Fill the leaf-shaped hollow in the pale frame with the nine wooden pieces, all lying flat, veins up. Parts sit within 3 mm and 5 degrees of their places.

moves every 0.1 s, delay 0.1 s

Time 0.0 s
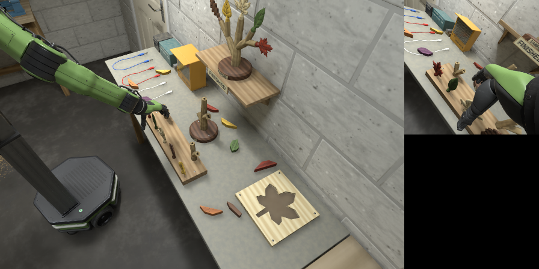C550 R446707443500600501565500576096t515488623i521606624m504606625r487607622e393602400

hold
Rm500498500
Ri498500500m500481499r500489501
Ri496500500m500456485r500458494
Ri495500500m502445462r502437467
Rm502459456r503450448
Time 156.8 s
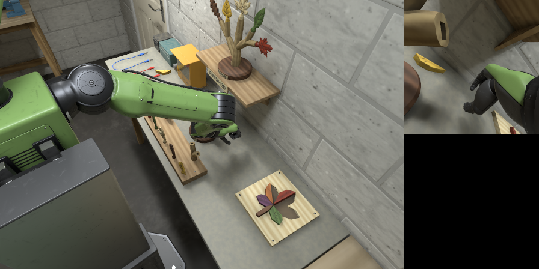C550 R536729434537593501581467548021t515522624i515572626m506543574r490541566e512632382

R522507498502497509500
R522506497502498509500
R521505496502499509500
R519504497502499509500
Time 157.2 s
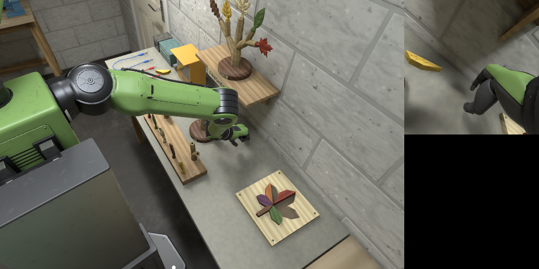C550 R545732433525597505583476551021t515522624i515572626m506543574r490541566e514627383

R518503496501499510500
R516502496501499510500
R514501497501500510500
R512501498501500510500
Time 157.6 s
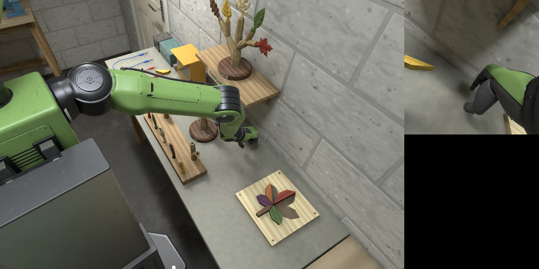C550 R552734431511599507585487551021t515522624i515572626m506543574r490541566e515625382

R509501499501499511500
R507501499500499511500
R505501500501499512500
R502500502501499512500
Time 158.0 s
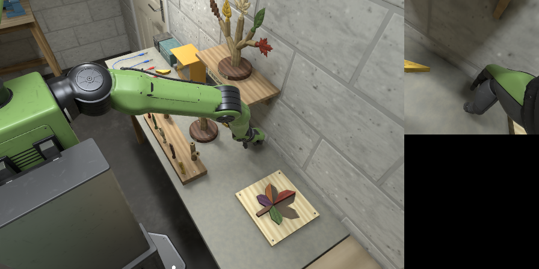C550 R555735431496600508585499552021t515522624i515572626m506543574r490541566e515625382

R499500503502498512500
R497500505502498512500
R494500506503498513500
R491499509505498514500
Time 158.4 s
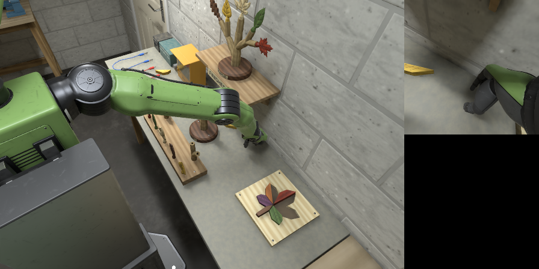C550 R555735432478597511583513554021t515522624i515572626m506543574r490541566e514627381

R487499510506498514500
R483500512507498514500
R480501515509498514500
R478501518510498513500
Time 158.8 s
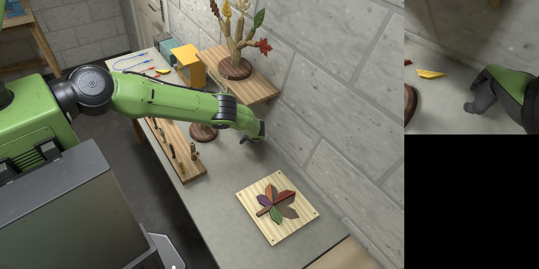C550 R549734437459589518577524558021t515522624i515572626m506543574r490541566e512633382

R477501521510498512500
R476501523510499510500
R477502525510500507500
R478502526510500505500
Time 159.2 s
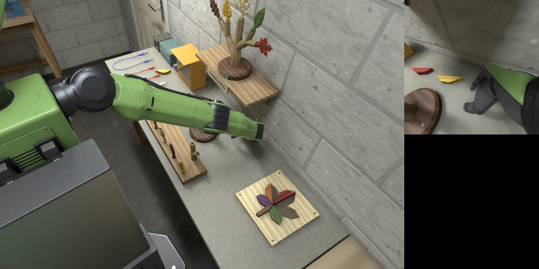C550 R539734446444577529571528564021t515522624i515572626m506543574r490541566e507642384

R480502528509500502500
R483502531508500498500
R488502531505500492500
R493501530503499488500
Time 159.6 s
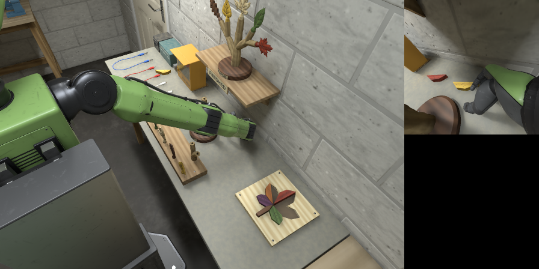C550 R531735458441571538570522568021t515522624i515572626m506543574r490541566e501648389

R498499525501498485500
R501499518499497484500
R502499510498497486500
R501500506497498488500
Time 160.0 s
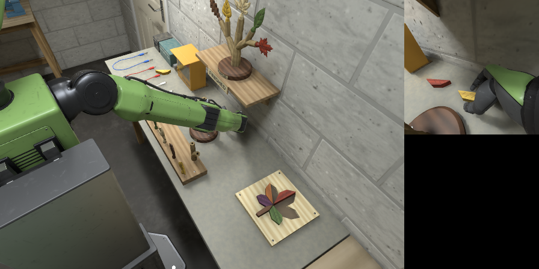C550 R531736469455581537571507570021t515522624i515572626m506543574r490541566e501647392

R501500503498498491500
R500500501499498494500
R500500500499499497500
hold
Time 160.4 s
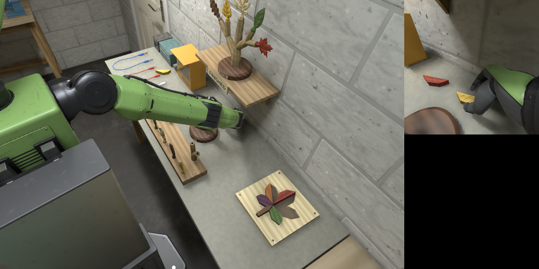C550 R532736470465588533569501572021t515522624i515572626m506543574r490541566e502645392

hold
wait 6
R500502499
R500507500e499508500
R500513500e500513500
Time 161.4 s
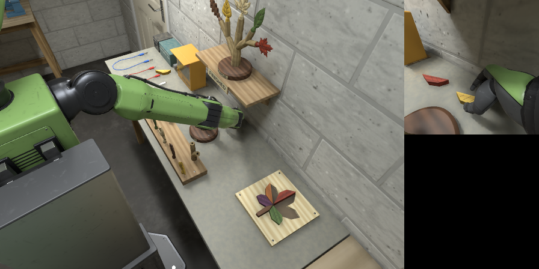C550 R532736470466588532569500572021t515522624i515572626m506543574r490541566e502645392

R500513500e500514500
R501508500
R500502500
hold
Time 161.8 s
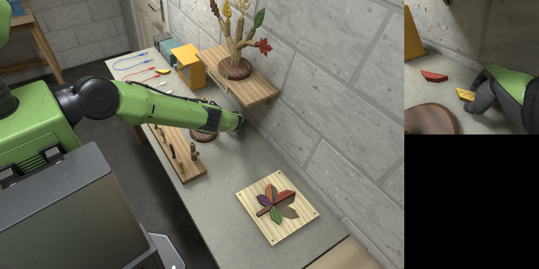C550 R532741470466588532569500572021t515522624i515572626m506543574r490541566e502650392

hold
hold
hold
hold
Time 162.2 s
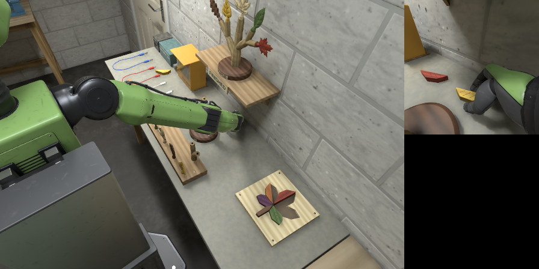C550 R532741470466588533569500572021t515522624i515572626m506543574r490541566e502650392

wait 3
Rt500502500i500498500
Rt500505500i500494500
hold
Rt500504500i500494500
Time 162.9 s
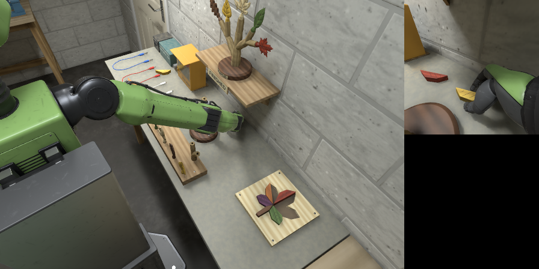C550 R532741470466588533569500572018t515524624i515570626m506543574r490541566e502650392

Rt500504500i500494500
Ri500494500
Rt500504500i500498499
Rt500503499i500495498
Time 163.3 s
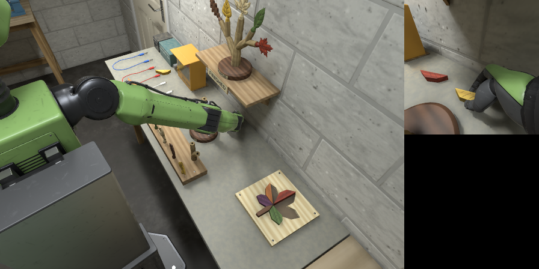C550 R532741470466588533569500572011t515528624i515564626m506543574r490541566e502650392

Rt500507498i501491497m500500497r500500498
Rt501511497i502487497r500500497
Rm500500497
Rt501512497m500500497r500500497
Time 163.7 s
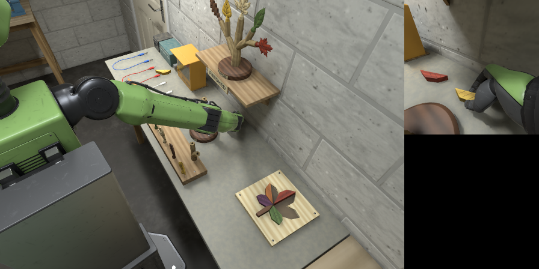C550 R532741470466588533569500572010t515528624i515562625m506543572r490541564e502650392

Rm500500497r500500497
Rm500500497
Rm500500497r500500497
hold
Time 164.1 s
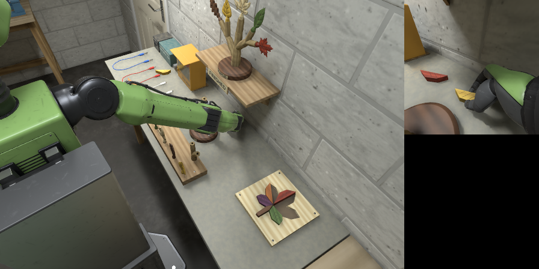C550 R532741470466588533569500572010t515528624i516562626m507544568r490541560e502650392

Rm500500497r500501497
hold
Rm500500497r500501498
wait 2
R500497500m500501499r500501499
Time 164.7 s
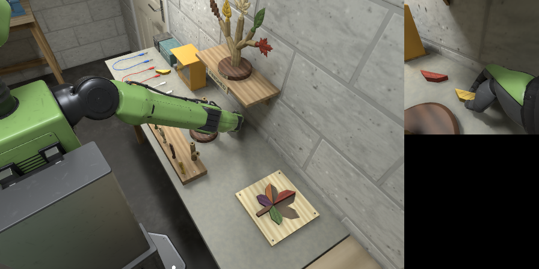C550 R532741470466588533569500572010t515528624i516562626m507544564r490542556e502650392

R500492500e501492500
R500487500e500488500
R500488500e499489500
hold
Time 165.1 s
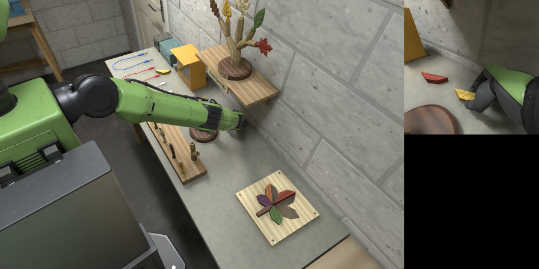C550 R532738470466588532569500572010t515528624i516562626m507545563r490543556e502647392

hold
hold
hold
hold
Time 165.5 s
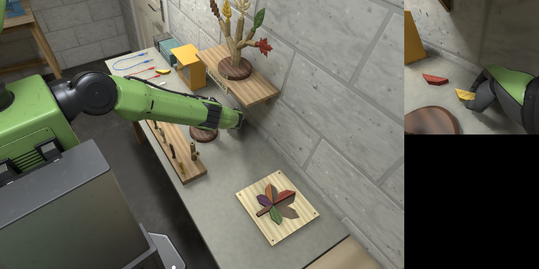C550 R532737470466588532569500572010t515528624i516562626m507545563r490543556e502646392

R499498501501500501500
R499498501502500503500
R499498501503499504500
R500498500504498506500
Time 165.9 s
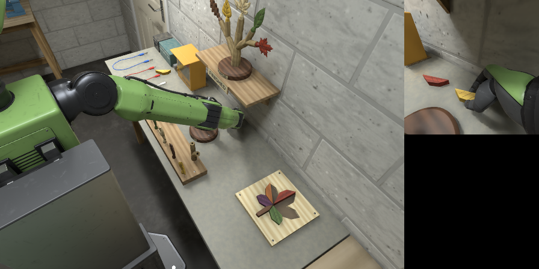C550 R532736470464587533569501573010t515528624i516562626m507545563r490543556e502646392

R499497497505498507500
R499498491505498509500
R500497483504497510500
R501497476501496510500
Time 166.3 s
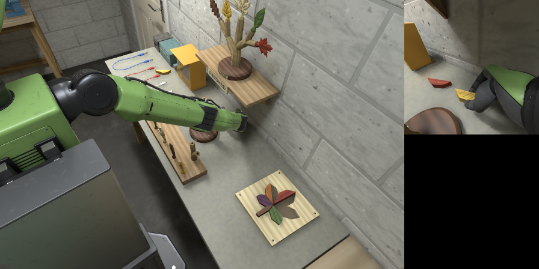C550 R531735469455581538567503574010t515528624i516562626m507545563r490543556e498650394

R504498471498496509500
R507499468494498507500
R511499468491501505500
R514498469489503503500
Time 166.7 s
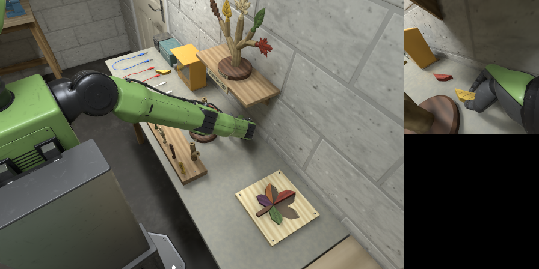C550 R532734458443575534563512577010t515528624i516562626m507545563r490543556e500650390

R516500470487506502500
R518501473486508499500
R519501477487510497500
R519500480489511495500
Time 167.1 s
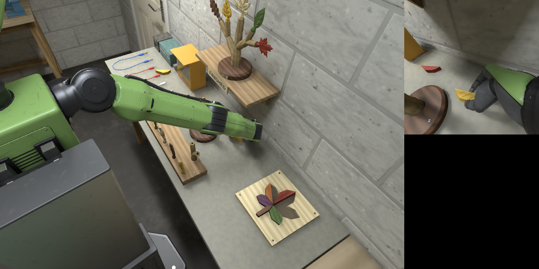C550 R538734445443578525568527568010t515528624i516562626m507545563r490543555e507642384

R519500483491512494500
R518499486492512493500
R517499489494512491500
R516499491495512490500t502512497
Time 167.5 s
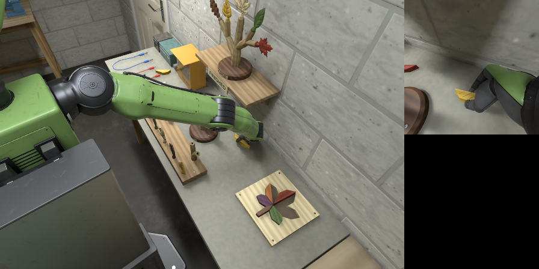C550 R546735437454586523580530552010t515528624i516562626m507545563r490543555e512633381

R513499493497511490500
R511498495498510490500
R508498498500509490500
R505498499501508489500
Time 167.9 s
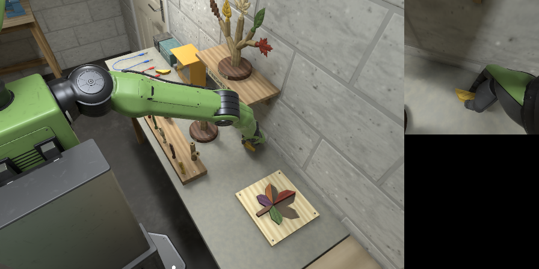C550 R553735434470592525591520537010t515528624i516562626m507545563r490543555e514628381

R501498500501507489500
R498497501501506490500
R494497503502506490500
R491498504502505490500
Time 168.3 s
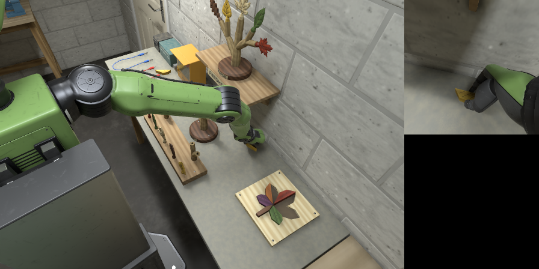C550 R554734435487595528596505527010t515528624i516562626m507545563r490543555e515626382

R488498504502504491500
R486498504501503491500
R483496504501502491500
R480495503501502491500
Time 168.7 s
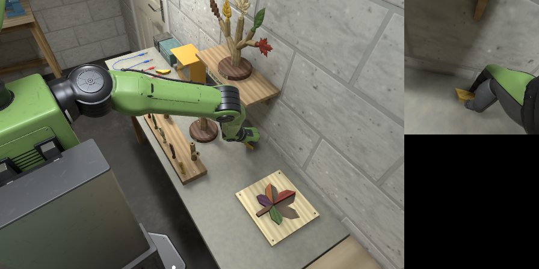C550 R551733437502595530597491521010t515528624i516562626m507545563r490543555e514626383

R479493503501502492500
R479491502501502492500
R478488502501502492500
R478486501501502491500
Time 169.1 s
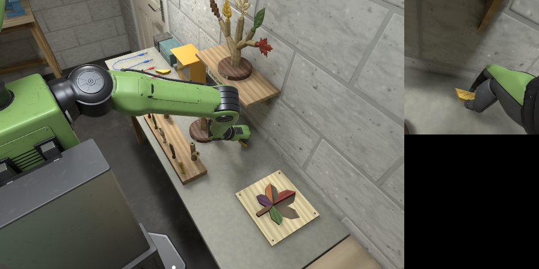C550 R543730438515594531596479518010t515528624i516562626m507545563r490543555e514627384

R478484501501502491500
R480482500501501492500
R483483499501501493500
R486484499502502494500
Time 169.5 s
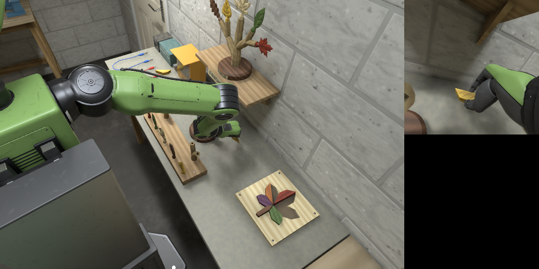C550 R534724438527591531593467515010t515528624i516562626m507545563r490543555e514626386

R490487499502502495500
R493491499501501497500
R497495499501500498500
R499498500
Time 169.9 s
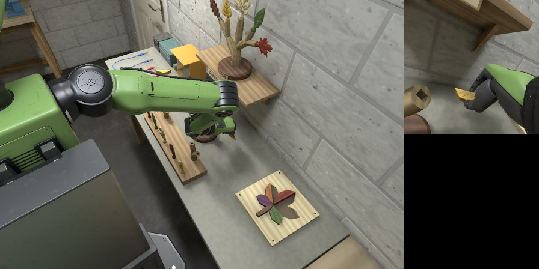C550 R530718438534588532591460512010t515528624i516562626m507545563r490543555e514625387

hold
R500500500500500500500
hold
B501500496
R499500500 B503500488
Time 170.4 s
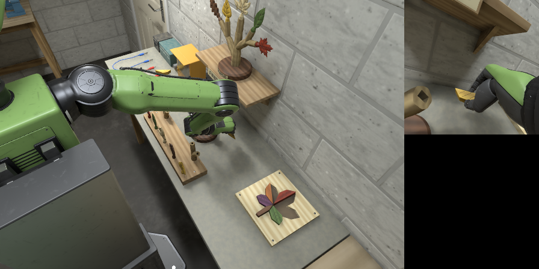C550 R530718438535588533591460512010t515528624i516562626m507545563r490543555e514625388

B506500478
R500500500 B508500469
R501500499 B511500461
B513499452
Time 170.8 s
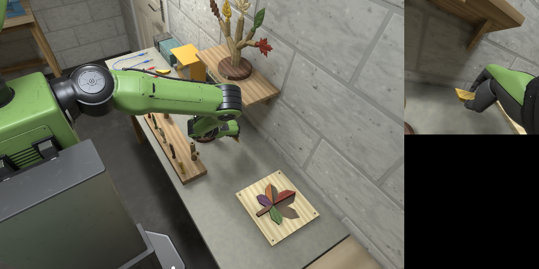C550 R536718432537588530591460506010t515528624i516562626m507545563r490543555e516625384

B515499445
B516499438
R500500499 B518499433
B520499427
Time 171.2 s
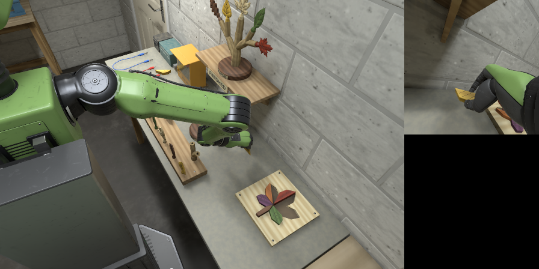C550 R548718415541588524591460491010t515528624i516562626m507545563r490543555e520625372

B521499423
B522498419
B523498415
B523498415
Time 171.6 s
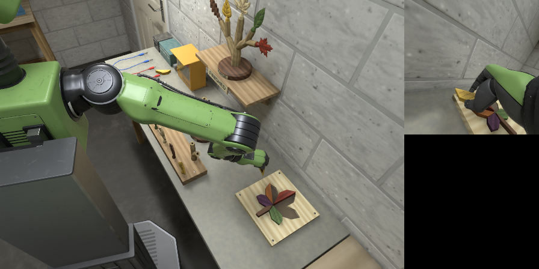C550 R560718389546588514587460470010t515528624i516562626m507545563r490543555e523625354

B523498415
B523498415
B523498416
B522498418
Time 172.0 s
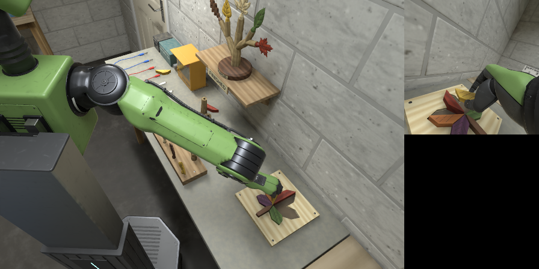C550 R567718359548588502577460450010t515529624i516562626m507545563r490543555e522625334

B521498421
B520498425
B519498431
B517499437
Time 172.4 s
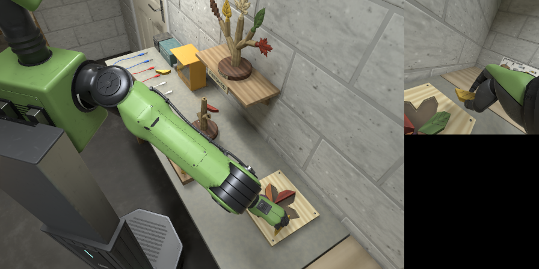C550 R566718331547588491563460434010t515529624i516562626m507545563r490543555e516625316

B515499444
B514499450
B512499458
R500500501 B509499466
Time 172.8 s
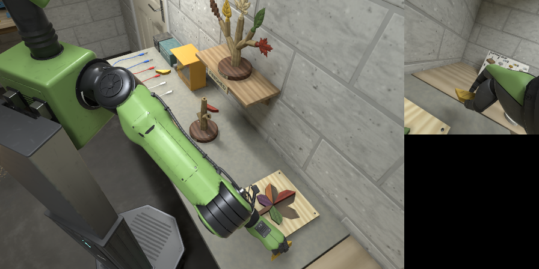C550 R561718312545588484552460425010t515529624i516562626m507545563r490543555e510625305

B506499475
B504499483
R500499501
hold
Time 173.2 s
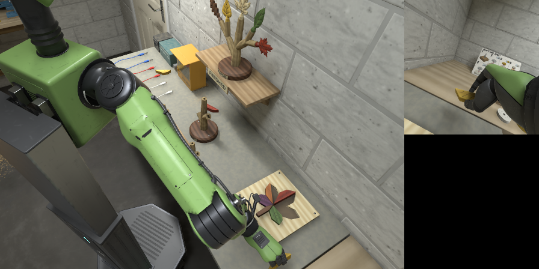C550 R559718304544588481547460421010t515529624i516562626m507545563r490543555e506625300

hold
hold
hold
B500500500
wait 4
R502500503501501499500
R504501506502503497500
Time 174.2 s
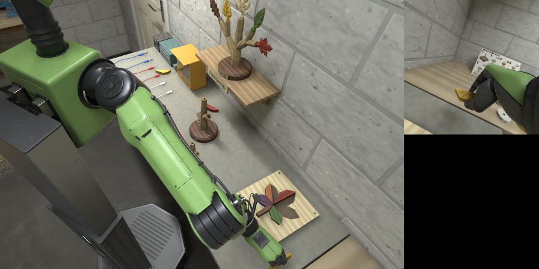C550 R559718305544588481547460421010t515529624i516562626m507545563r490543555e506625300

R506502509504506496500
R507504512505508495500
R510504515506510493500
R512505518507511492500
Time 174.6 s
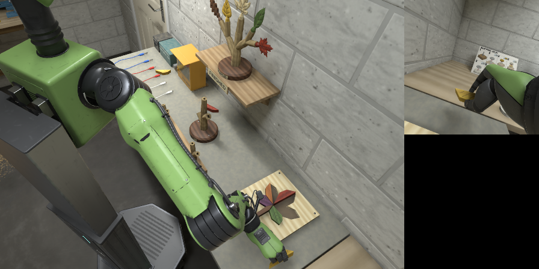C550 R561719308547586482539461416010t515529624i516562626m507545563r490543555e504630300

R514505520508513492500
R514506522507513493500
R513506522507514494500
R513506522507514495500
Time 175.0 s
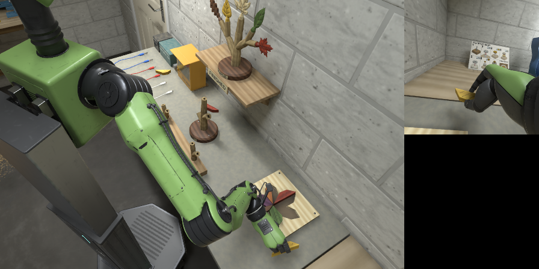C550 R567721316553583481519467407010t515529624i516562626m507545563r490543555e502642306

R513505523507514495500t500511497
R513504524506514496500
R512503526506515497500
R512502527506515498500
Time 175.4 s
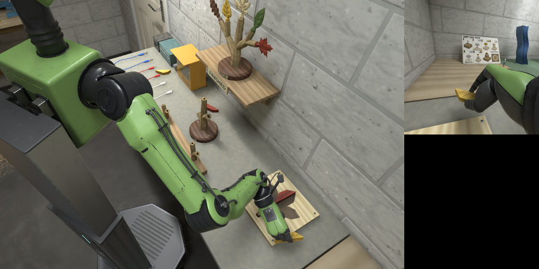C550 R573723325554581478497476403010t515529624i516562626m507545563r490543555e503654317

R512502527506515499500
R512502527506514499500
R511502528507514500500
R510503528507513500500
